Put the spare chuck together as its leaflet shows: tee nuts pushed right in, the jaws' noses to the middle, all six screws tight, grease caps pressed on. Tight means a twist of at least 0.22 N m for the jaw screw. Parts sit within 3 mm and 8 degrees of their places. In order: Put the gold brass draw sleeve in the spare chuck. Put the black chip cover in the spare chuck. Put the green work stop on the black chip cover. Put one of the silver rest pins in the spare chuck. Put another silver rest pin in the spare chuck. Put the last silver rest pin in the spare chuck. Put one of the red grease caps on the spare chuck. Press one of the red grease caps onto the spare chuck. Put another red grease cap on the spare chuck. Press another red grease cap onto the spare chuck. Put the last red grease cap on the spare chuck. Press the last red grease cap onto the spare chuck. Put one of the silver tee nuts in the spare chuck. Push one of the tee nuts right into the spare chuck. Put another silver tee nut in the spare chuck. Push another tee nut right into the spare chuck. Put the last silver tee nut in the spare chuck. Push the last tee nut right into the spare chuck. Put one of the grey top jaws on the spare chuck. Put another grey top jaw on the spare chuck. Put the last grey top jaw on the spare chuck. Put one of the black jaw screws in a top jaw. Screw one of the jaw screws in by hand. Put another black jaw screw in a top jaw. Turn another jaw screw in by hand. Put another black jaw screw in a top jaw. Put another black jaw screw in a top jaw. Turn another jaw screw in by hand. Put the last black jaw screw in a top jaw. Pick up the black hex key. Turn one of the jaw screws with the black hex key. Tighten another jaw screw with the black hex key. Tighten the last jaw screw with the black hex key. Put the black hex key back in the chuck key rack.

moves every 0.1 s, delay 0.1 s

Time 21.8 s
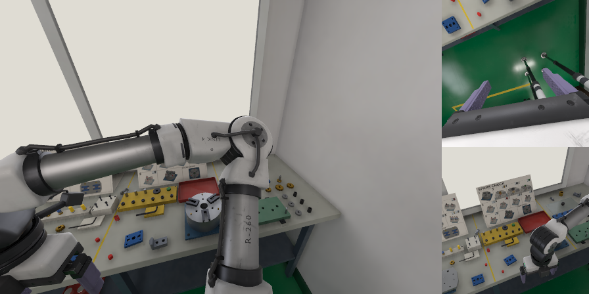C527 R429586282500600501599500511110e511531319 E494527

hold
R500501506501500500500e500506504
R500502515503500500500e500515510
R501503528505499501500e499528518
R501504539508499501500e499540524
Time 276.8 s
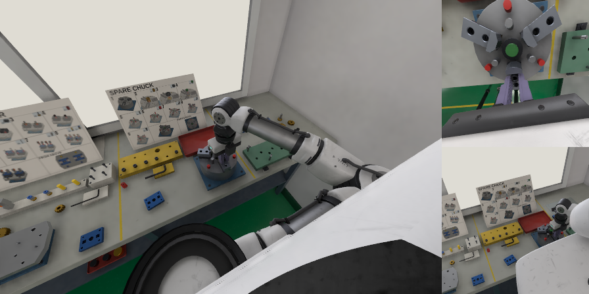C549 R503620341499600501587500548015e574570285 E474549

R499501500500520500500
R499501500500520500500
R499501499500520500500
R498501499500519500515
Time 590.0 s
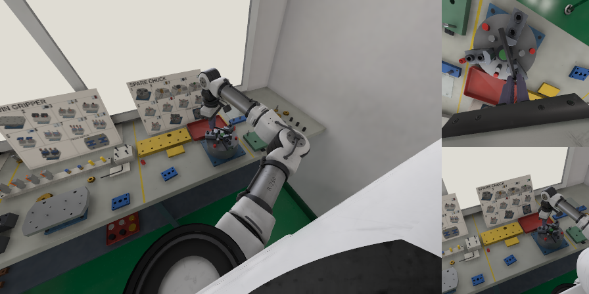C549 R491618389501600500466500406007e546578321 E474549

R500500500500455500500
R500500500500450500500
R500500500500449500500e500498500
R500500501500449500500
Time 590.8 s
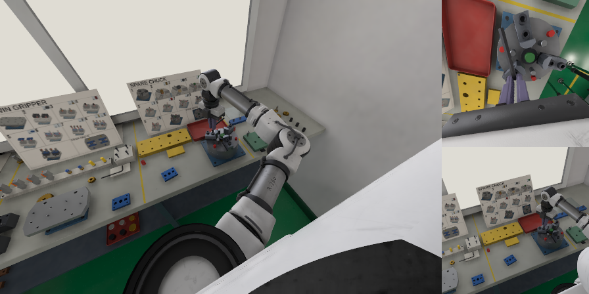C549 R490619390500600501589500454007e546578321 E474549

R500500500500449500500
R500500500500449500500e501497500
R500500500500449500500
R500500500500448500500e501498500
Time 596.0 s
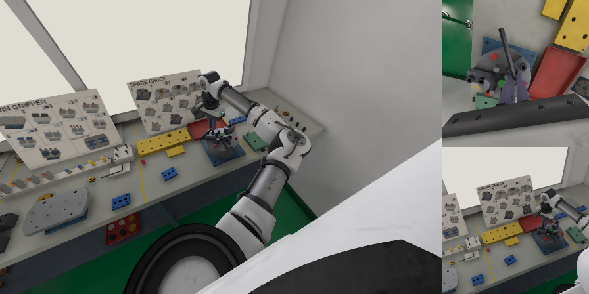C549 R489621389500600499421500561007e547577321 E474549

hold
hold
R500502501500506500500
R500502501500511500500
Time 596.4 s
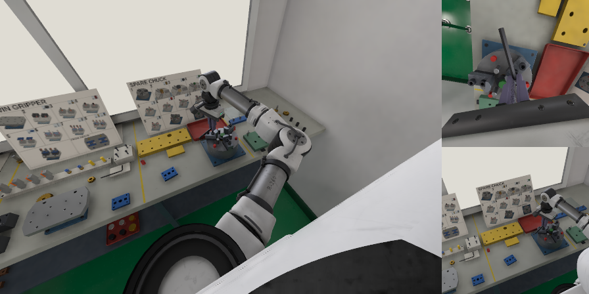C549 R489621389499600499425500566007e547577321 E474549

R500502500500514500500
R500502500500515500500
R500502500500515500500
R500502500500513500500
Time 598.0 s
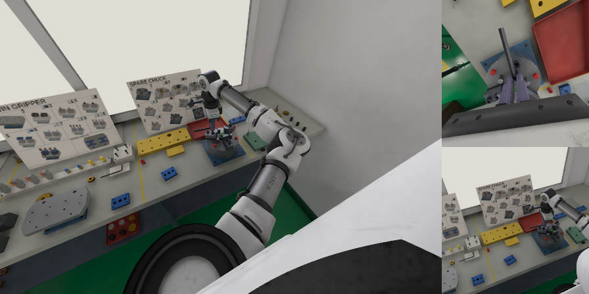C549 R489620389500600499475501597007e546577321 E474549

R501504501
R501506500
hold
hold
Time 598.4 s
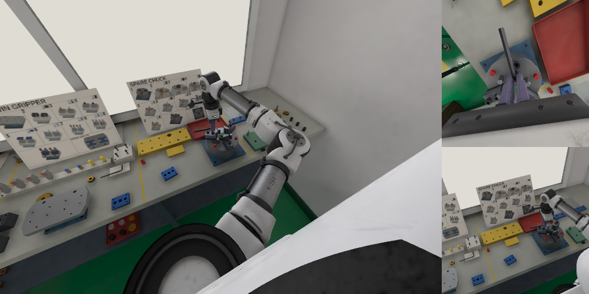C549 R489621389499600499475500597007e547578321 E474549

hold
R501502501500510500500
R501502501500523500500
R500502501500537500500
R500502501500547499500
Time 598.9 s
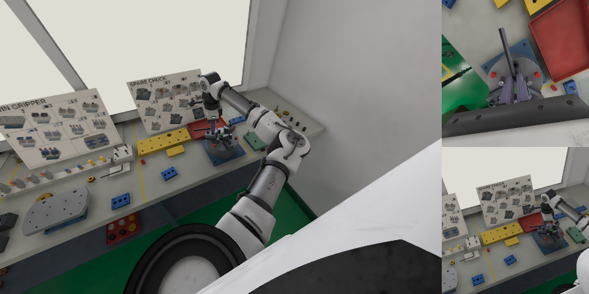C549 R489621390499600499497500600007e547579321 E474549

R500502501500552499500
R500502501500553500500
R500502501500553500500
R500502501500553500500
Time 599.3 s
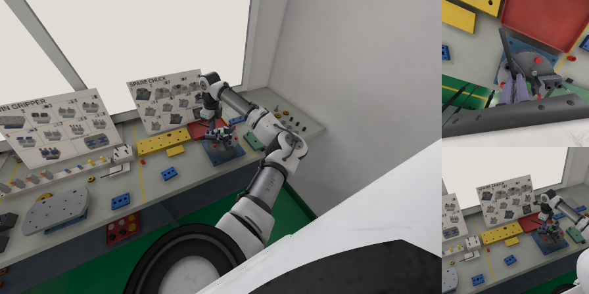C549 R489621390499600500565501576007e546582321 E474549

R500502501500554500500
R500502501500552500500
R500502501500543500500
R500502501500532500500
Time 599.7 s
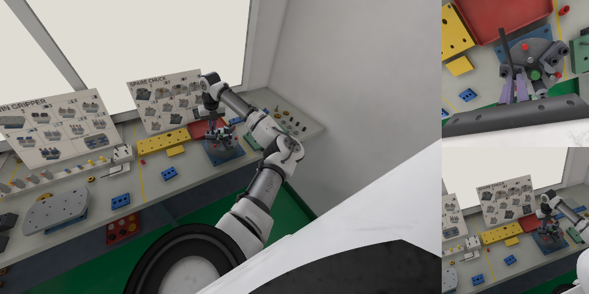C549 R490621390500600501600500506007e545585322 E474549

R501502501500518500500
hold
hold
R501502501500510500500
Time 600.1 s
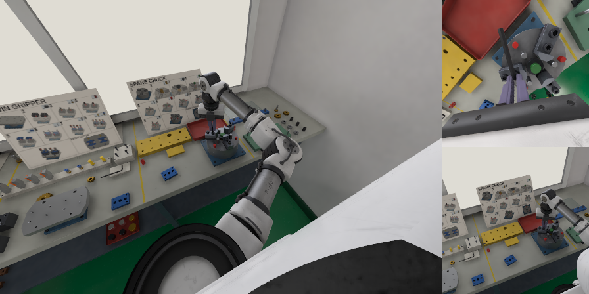C549 R490621390500600501600500491007e545586322 E474549

R500502501500521500500
R501502501500534500500e506477498
R501502501500542500500
R501502501500547500500e504480498
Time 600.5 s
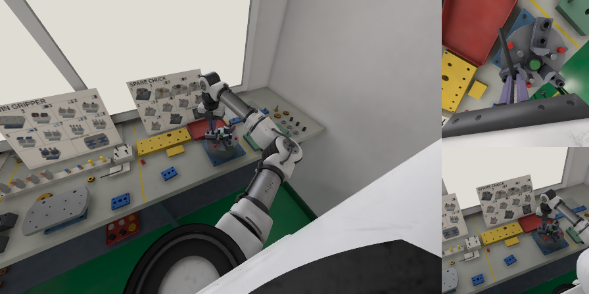C549 R490621390500600501587500451007e546580321 E474549

R501502501500548500500
R501502501500548500500
R501502501500548501500e501497499
R501502501500548501500
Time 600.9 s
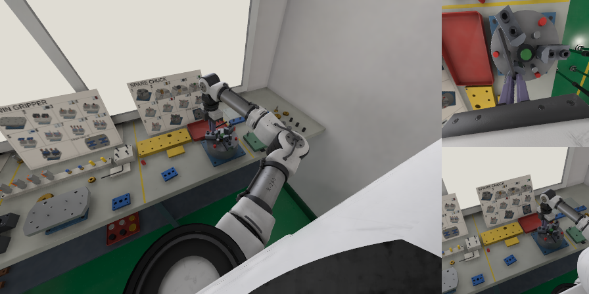C549 R490623390501600500545500411007e547579321 E474549

R501502501500547500500e502498499
R501502501500539500500
R501502501501529500500
R501502501501517500500
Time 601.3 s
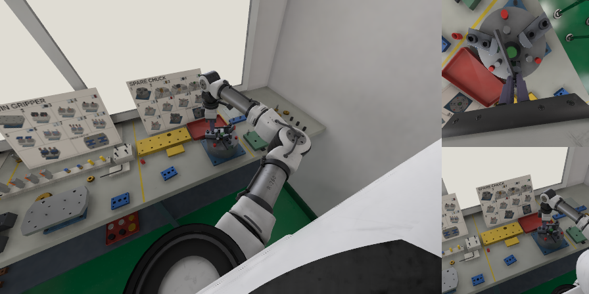C549 R491620389501600499488499401008e547576321 E474549

hold
hold
R501502501501509500500
R501502501501516500500
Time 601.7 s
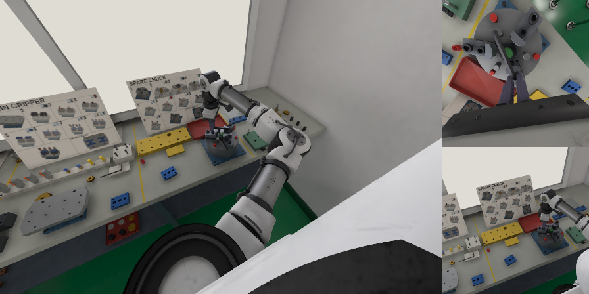C549 R491621389501600499479499402008e547577321 E474549

R501502501501519500500
R501502501501518500500e501498499
R501502500501514499500
R501502500501510499500
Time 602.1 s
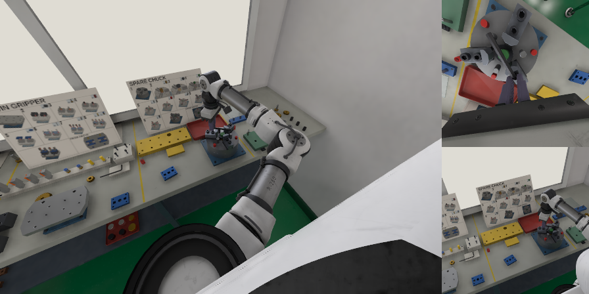C549 R490623389500600499457499410009e547578321 E474549

hold
hold
hold
R501499500500494500500
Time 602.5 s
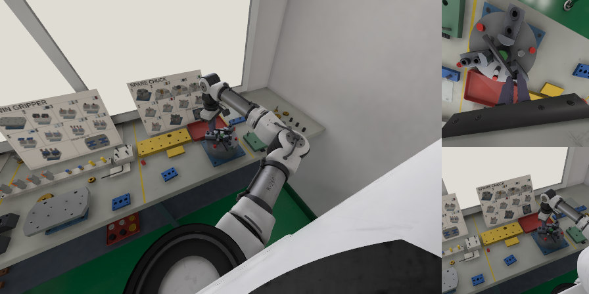C549 R490623390500600500452500412009e547579321 E474549

R501499500500486500500
R501499500501483499500
R502499500501483499500
R502499500501489499500
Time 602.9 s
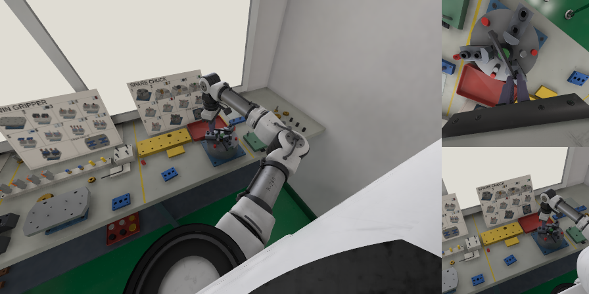C549 R490623389500600500470500405008e547579321 E474549

hold
hold
R502497501
R503494501
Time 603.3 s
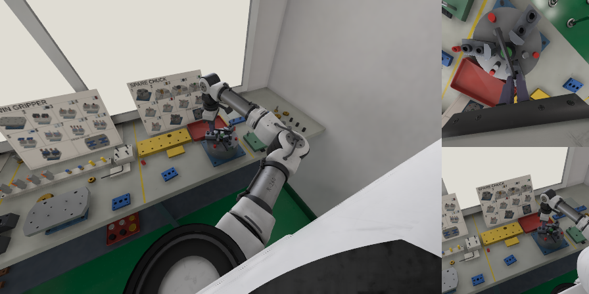C549 R490623389500600500477500403007e547579321 E474549

R503490501
R503486501
R502483500e500488500
R503483500
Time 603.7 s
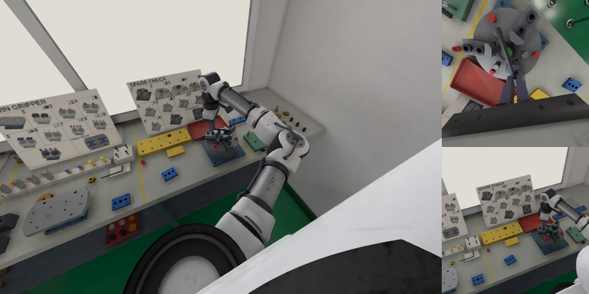C549 R491618390501600500476500403007e546577321 E474549

R501494500
hold
R499500501
hold
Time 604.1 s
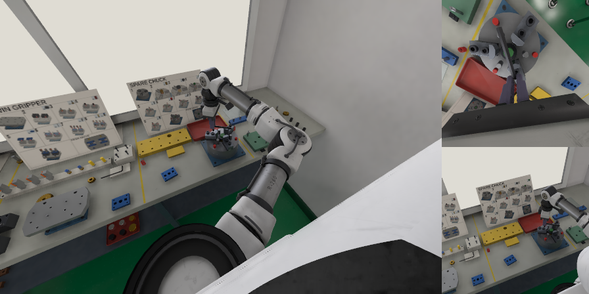C549 R491618390501600500476500403007e547576321 E474549

hold
R500500500
R497498500
R491494500
R486493501
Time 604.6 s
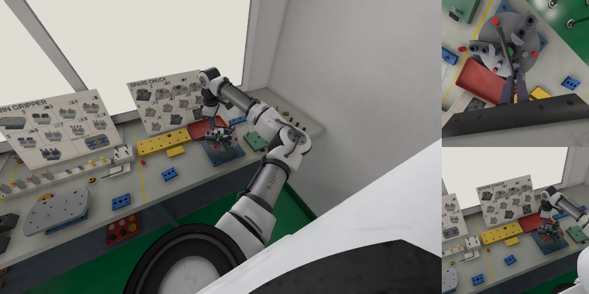C549 R490617390501600500476500403007e545575322 E474549

R485495501
R488498501
hold
hold
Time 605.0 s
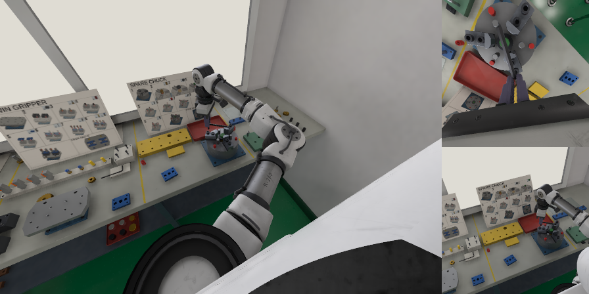C549 R484615390501600500476500403007e543575324 E474549

hold
R500500500500489500500
R500500500500477500500e500498500
R500500500500464500500
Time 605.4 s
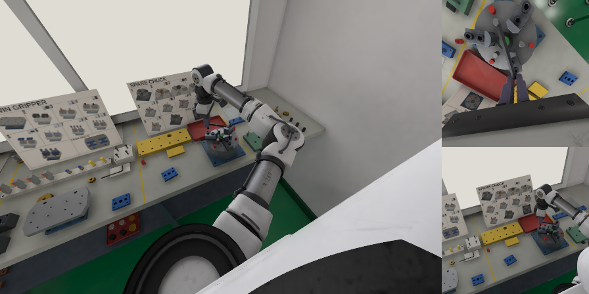C549 R484615390501600500487500401007e543574324 E474549

R500500500500455500500e500498500
R500500500500449500500
R500500500500448500500
R500500500500448500500e500499500
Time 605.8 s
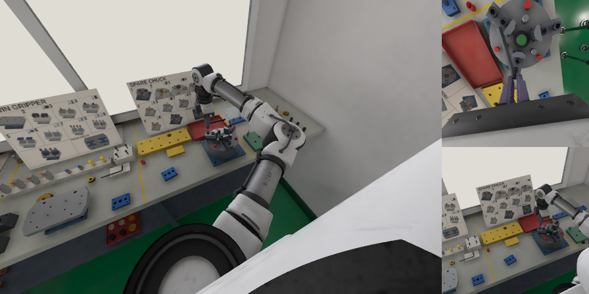C549 R484615391501600501550501414007e543574324 E474549

R500500500500448500500
R500500500500448500500e500498500
R500500500500448500500
R500500500500448499500e500498500
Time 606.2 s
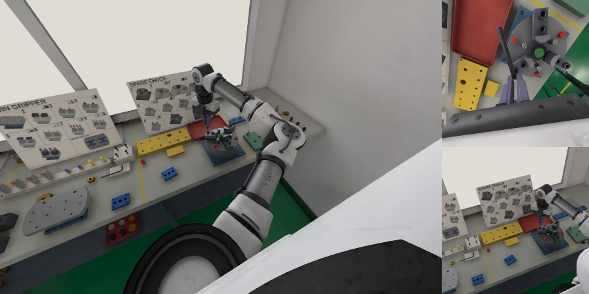C549 R484615391500600501596501472007e543574324 E474549

R500500499500448500500
R500500500500448500500
R500500500500448500500e500499500
R500500500500448499500
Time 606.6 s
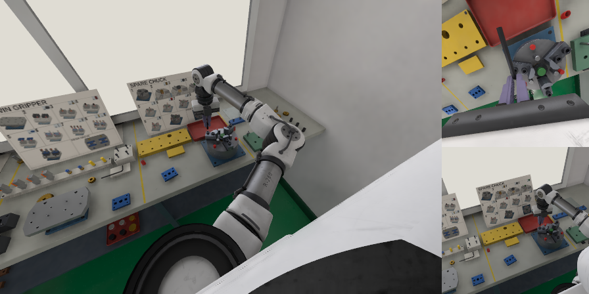C549 R484615391499600501589501545007e543575324 E474549

R500500500500448500500
R499500500500448500500e500499500
R500500500500448500500
R500499500500448500500
